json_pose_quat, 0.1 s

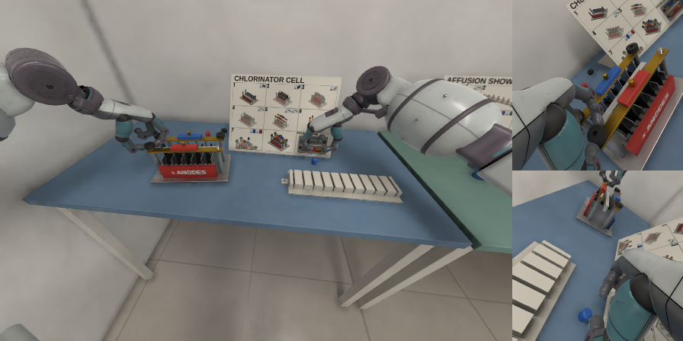R 834 15 56, 1 0 -100, -20 98 0, 19, tips 25 31 133, 25 86 135, 9 54 93. L 562 517 114, 0 -1 -100, -100 9 0, 7, tips 15 -38 134, 37 -76 135, 9 -56 87. Camera 258 31 414, 71 28 -65, 37 -93 0
{"right": {"position": [0.834, 0.015, 0.056], "rotation": [0.003, -0.102, 0.995, -0.002], "gripper": 0.019, "thumb": [0.025, 0.031, 0.133], "index": [0.025, 0.086, 0.135], "middle": [0.009, 0.054, 0.093]}, "left": {"position": [0.562, 0.517, 0.114], "rotation": [0.002, 0.674, -0.739, 0.002], "gripper": 0.007, "thumb": [0.015, -0.038, 0.134], "index": [0.037, -0.076, 0.135], "middle": [0.009, -0.056, 0.087]}}

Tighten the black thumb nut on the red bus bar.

{"right": {"middle": [0.009, 0.055, 0.092]}, "left": {"position": [0.562, 0.518, 0.113], "gripper": 0.000, "thumb": [0.012, -0.040, 0.134], "index": [0.040, -0.072, 0.135]}}
